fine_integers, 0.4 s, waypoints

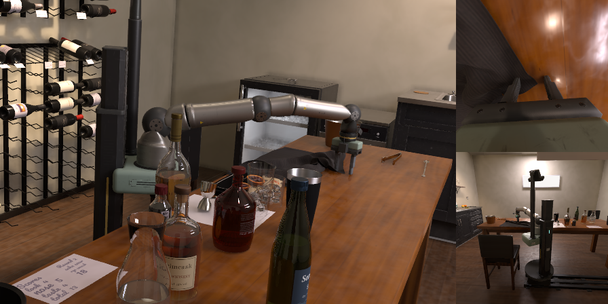R 775 13 774, 0 0 -100, 77 -64 0, 50. Base. Camera 69 -2072 1331, 11 97 -24, 99 -10 8
77486,1277,77355,-28389,-13403,-69,4991,0,0,0

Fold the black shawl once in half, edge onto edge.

77071,994,77582,-29406,-11160,86,5000,0,5,-4
